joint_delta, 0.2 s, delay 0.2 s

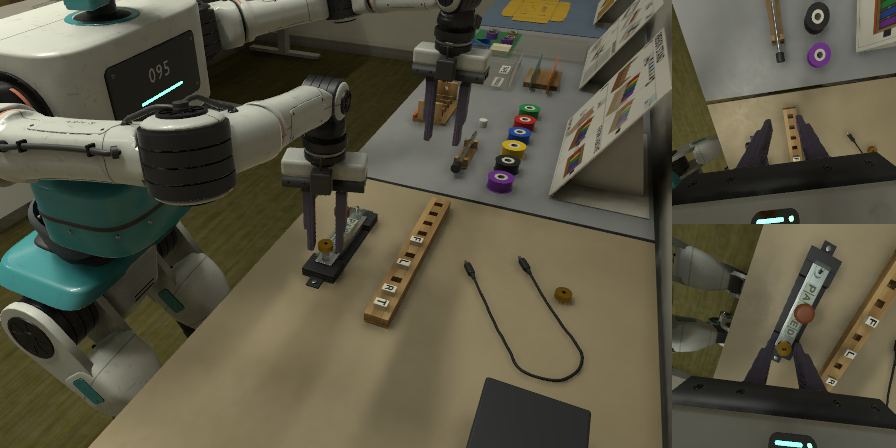R joints 97 3 -100 93 -83 80 -13, 381 57 57, -1 0 -100, 98 21 -1, 36. L joints 97 52 -85 84 93 -101 -61, 515 331 156, 0 0 -100, 100 -7 0, 44. Torso joints 255. Base. Camera 661 -628 613, -29 77 -57, 94 35 0

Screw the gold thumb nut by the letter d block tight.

R500500500500500500500494
